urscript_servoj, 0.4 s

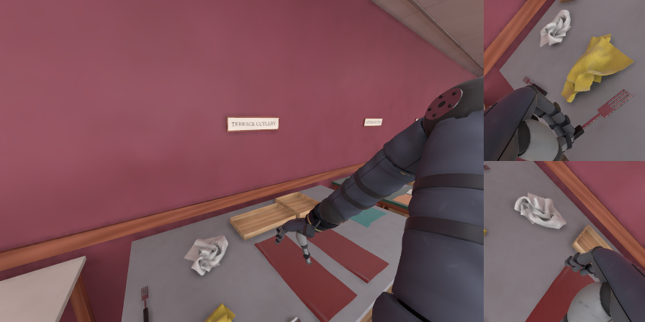R joints 0 146 -52 123 50 15 73, 355 -497 212, 0 0 -100, 100 0 0, 96, tips 15 -12 123, 21 106 124, 4 106 125, -13 107 122, -28 104 102. L joints 48 26 -72 134 29 -92 53, 363 -13 103, 0 0 -100, -80 59 0, 0, tips 15 -42 122, 20 -51 124, 4 -56 126, -12 -48 121, -27 -52 109. Torso joints 685. Base. Head -41 14. Camera 120 -62 647, 73 -64 -25, -66 -75 0
servoj([0.0058, 2.5539, -0.9000, 2.1508, 0.8646, 0.2540, 1.2769]) # right
rq_move(0) # right
set_thumb([0.015, -0.012, 0.123]) # right
set_index([0.021, 0.106, 0.124]) # right
set_middle([0.004, 0.106, 0.125]) # right
set_ring([-0.013, 0.107, 0.122]) # right
set_little([-0.028, 0.104, 0.102]) # right
servoj([0.8445, 0.4483, -1.2541, 2.3428, 0.5062, -1.6025, 0.9233]) # left
rq_move(255) # left
set_thumb([0.015, -0.042, 0.122]) # left
set_index([0.020, -0.051, 0.124]) # left
set_middle([0.004, -0.056, 0.126]) # left
set_ring([-0.012, -0.048, 0.121]) # left
set_little([-0.027, -0.052, 0.109]) # left
set_torso([0.685])
set_base([0.000, 0.000, 0.0000])
set_head([-0.7198, 0.2496])

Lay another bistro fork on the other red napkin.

servoj([0.0746, 2.4392, -0.8718, 2.1339, 0.8563, 0.1272, 1.1993]) # right
set_thumb([0.017, -0.055, 0.117]) # left
set_index([0.020, -0.045, 0.121]) # left
set_middle([0.004, -0.048, 0.122]) # left
set_base([0.000, 0.000, -0.0001])
set_head([-0.7195, 0.2522])
